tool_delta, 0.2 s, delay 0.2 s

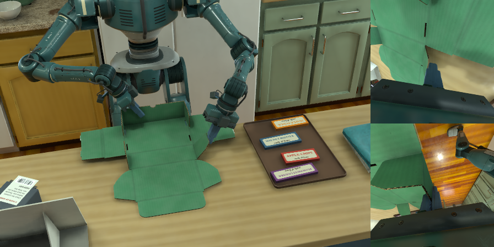R -208 995 1440, 49 86 11, -18 -2 98, 2. L 41 1019 1297, -43 88 -18, 88 46 15, 0. Base. Camera 1938, -3 59 81, 100 4 0

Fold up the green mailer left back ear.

R515503527506501495498 L504464511468500501501 B500500500
